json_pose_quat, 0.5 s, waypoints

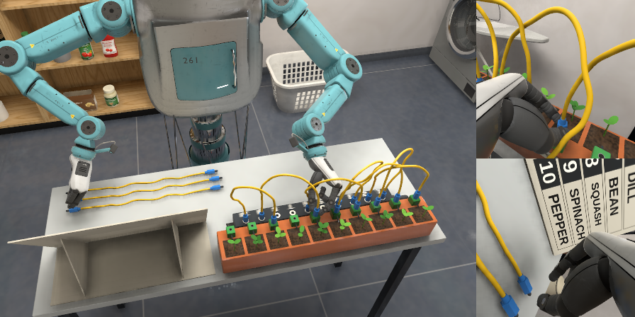R 391 -450 54, 3 -57 -82, 100 1 3, 12, tips 15 27 124, 16 66 125, 6 43 74. L 610 216 112, 55 -48 -68, -67 -74 -2, 0, tips 16 -38 124, 16 -62 125, 6 -44 64. Base. Camera 1203 -108 987, -68 13 -72, 20 98 -1
{"right": {"position": [0.391, -0.450, 0.054], "rotation": [0.222, 0.672, 0.677, -0.202], "gripper": 0.012, "thumb": [0.015, 0.027, 0.124], "index": [0.016, 0.066, 0.125], "middle": [0.006, 0.043, 0.074]}, "left": {"position": [0.610, 0.216, 0.112], "rotation": [0.136, 0.853, -0.335, 0.376], "gripper": 0.000, "thumb": [0.016, -0.038, 0.124], "index": [0.016, -0.062, 0.125], "middle": [0.006, -0.044, 0.064]}, "base": [0.000, 0.000, 0.000]}

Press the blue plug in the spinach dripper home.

{"right": {"rotation": [0.223, 0.672, 0.676, -0.202], "index": [0.015, 0.066, 0.125]}, "left": {"position": [0.599, 0.228, 0.116], "rotation": [0.131, 0.856, -0.324, 0.381], "gripper": 0.014, "thumb": [0.015, -0.027, 0.124], "index": [0.015, -0.066, 0.125], "middle": [0.006, -0.043, 0.071]}}
